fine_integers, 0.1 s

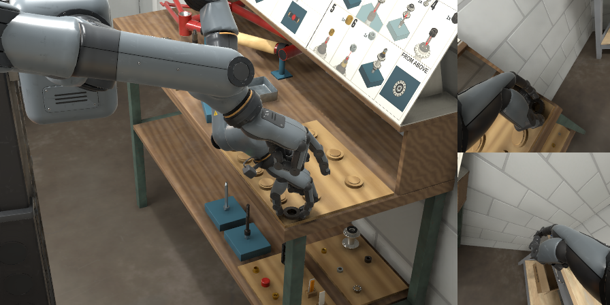R 378 -388 363, 9 -3 -100, 94 -34 9, 0, tips 35 77 95, 30 110 121, 6 40 65, -13 38 60. L 500 -74 26, -1 0 -100, -97 25 1, 34, tips 17 -19 124, 26 -70 125, 6 -69 124, -13 -41 62. Base. Camera 53 -1368 1094, 19 81 -56, 97 -22 0
37779,-38849,36314,25105,17646,832,0,3473,7674,9454,2953,11006,12056,560,3990,6464,-1301,3755,5962,50025,-7440,2620,19142,-24838,-45,3371,1671,-1934,12372,2558,-6967,12493,560,-6941,12435,-1322,-4050,6236,0,0,0

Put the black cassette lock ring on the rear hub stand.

37775,-38831,36323,25104,17645,828,0,3477,7668,9450,2936,10951,12032,560,3992,6455,-1282,3759,5953,49986,-7461,2665,19142,-24838,-45,1886,1759,-2632,12297,2558,-6513,12393,560,-6678,12353,-1321,-4098,5992,0,3,-2
